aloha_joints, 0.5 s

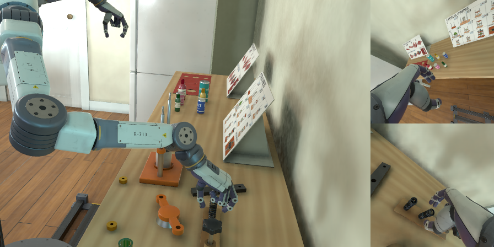R joints -7 67 -6 92 39 -50 49, 485 -575 81, 1 0 -100, 85 -53 1, 43, tips 15 18 124, 24 76 125, 7 76 125, -10 40 66, -22 39 59. L joints 102 81 -84 127 75 -77 47, 471 328 383, 0 0 -100, -100 0 0, 52, tips 15 -13 124, 24 -80 125, 7 -80 125, -10 -40 66, -21 -39 60. Torso joints 763. Base. Camera 34 -1243 636, 43 82 -38, 90 -44 7
[1.777, 1.415, -1.462, 2.214, 1.313, -1.352, 0.821, 0.54, 0.015, -0.013, 0.124, 0.024, -0.080, 0.125, 0.007, -0.080, 0.125, -0.010, -0.040, 0.066, -0.021, -0.039, 0.060, -0.116, 1.170, -0.107, 1.603, 0.678, -0.875, 0.849, 0.45, 0.015, 0.018, 0.124, 0.024, 0.076, 0.125, 0.007, 0.076, 0.125, -0.010, 0.040, 0.066, -0.022, 0.039, 0.059, 0.763, 0.000, 0.000, 0.000]

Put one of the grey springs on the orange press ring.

[1.777, 1.414, -1.462, 2.214, 1.312, -1.352, 0.821, 0.55, 0.015, -0.013, 0.124, 0.024, -0.080, 0.125, 0.007, -0.080, 0.125, -0.010, -0.040, 0.066, -0.021, -0.039, 0.060, -0.116, 1.170, -0.107, 1.604, 0.678, -0.875, 0.849, 0.28, 0.015, 0.025, 0.124, 0.024, 0.068, 0.125, 0.007, 0.067, 0.125, -0.010, 0.041, 0.066, -0.021, 0.039, 0.059, 0.763, 0.000, 0.000, 0.000]
